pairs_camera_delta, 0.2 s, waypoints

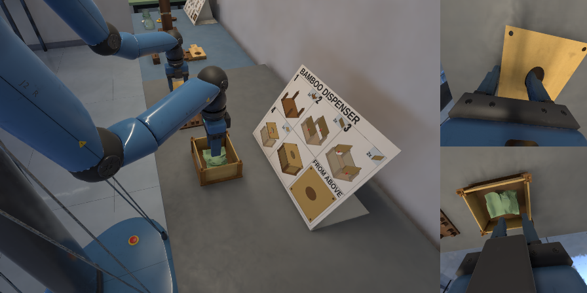R -19 3 791, 0 72 69, 27 67 -70, 36. L -186 -260 1188, 0 73 69, 96 -20 22, 58. Base. Camera 657, 0 -72 -69

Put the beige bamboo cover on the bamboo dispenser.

R: position x=-7 y=+32 z=-39 rotation rx=+0.0 ry=-0.3 rz=-0.3 | L: position x=+0 y=+0 z=-1 rotation rx=+0.5 ry=+0.0 rz=+0.0 grip=-40 | base forward=+0 left=+0 turn_left=+0.0
